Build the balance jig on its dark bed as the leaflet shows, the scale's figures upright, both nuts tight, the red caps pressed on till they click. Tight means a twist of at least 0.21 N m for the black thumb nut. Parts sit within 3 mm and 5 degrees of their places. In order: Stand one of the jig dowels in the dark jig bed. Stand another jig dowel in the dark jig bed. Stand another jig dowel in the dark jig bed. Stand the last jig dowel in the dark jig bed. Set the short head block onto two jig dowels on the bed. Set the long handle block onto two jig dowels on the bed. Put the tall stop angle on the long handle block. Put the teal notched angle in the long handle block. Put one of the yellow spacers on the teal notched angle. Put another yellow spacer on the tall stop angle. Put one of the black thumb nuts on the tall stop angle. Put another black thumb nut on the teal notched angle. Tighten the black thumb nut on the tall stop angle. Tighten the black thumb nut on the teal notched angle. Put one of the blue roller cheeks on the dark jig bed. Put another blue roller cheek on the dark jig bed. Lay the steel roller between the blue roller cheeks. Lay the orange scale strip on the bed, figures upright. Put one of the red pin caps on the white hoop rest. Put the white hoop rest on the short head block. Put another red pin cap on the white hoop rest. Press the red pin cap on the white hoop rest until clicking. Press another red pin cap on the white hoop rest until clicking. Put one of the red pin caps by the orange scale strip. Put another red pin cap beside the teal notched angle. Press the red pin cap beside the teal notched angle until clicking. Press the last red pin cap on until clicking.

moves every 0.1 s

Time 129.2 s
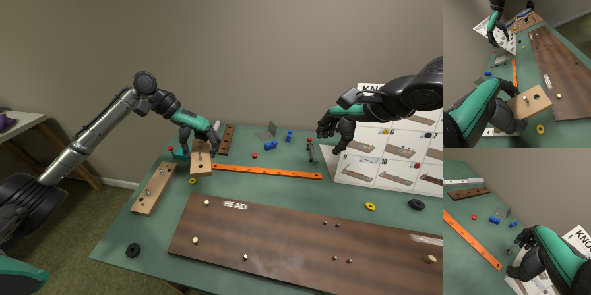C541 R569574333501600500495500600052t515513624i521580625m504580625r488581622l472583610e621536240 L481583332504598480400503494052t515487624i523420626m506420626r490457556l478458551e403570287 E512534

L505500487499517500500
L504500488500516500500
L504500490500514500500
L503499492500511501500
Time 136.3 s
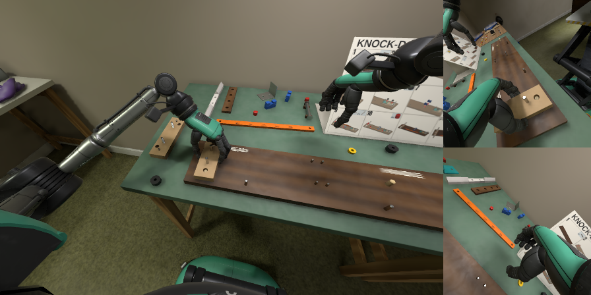C550 R570571334501600500495500600052t515513624i521580625m504580625r488581622l472583610e621533241 L487598320498598478402503520052t515487624i523420626m506420626r490457556l478458551e406575285 E512542

L500504500
hold
L500501500
Lt501489499i500505499m500507498
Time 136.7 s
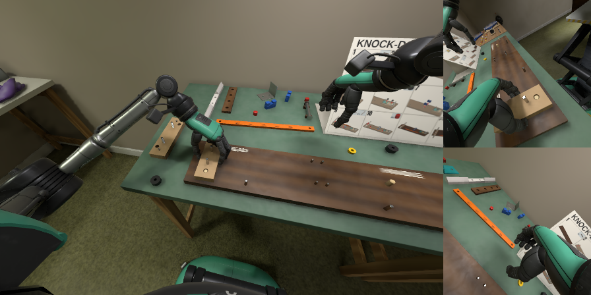C549 R570571334501600500495500600052t515513624i521580625m504580625r488581622l472583610e621533241 L487599320498598478402503520051t515487624i524420626m507420625r490457556l478458551e406575285 E512542

L500501500
hold
Lt501488499
Lt500490499i500504500m499506499
Lt500497500i500501500m500502500
Lt500501500i500499500m500499500
L500501500t500502500i500499500m500499500
Lt500502500i500498500m500498500
Lt500502500i500497500m500498500
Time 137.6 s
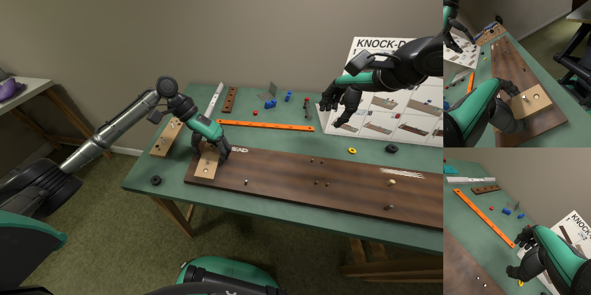C550 R570571334501600500495500600052t515513624i521580625m504580625r488581622l472583610e621533241 L487599320498598478402503520055t515489624i524419625m506419625r490457556l478458551e406575285 E512542

Lt500505500i500494500m500494500r500501501l500501501
Lt500509500i500491500m500490500r500501502
Lr500502506l501502505
Lr500501504l501501503
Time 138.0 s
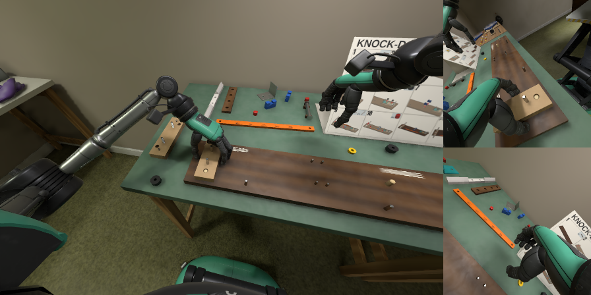C549 R570571334501600500495500600052t515513624i521580625m504580625r488581622l472583610e621533241 L487599320498598478402503520069t515495625i524411626m507411626r490458557l478459552e406575285 E512542

Lr501503504l500500504
Lr500502503l500501504
Lr500501503
Lr500500502l501501503
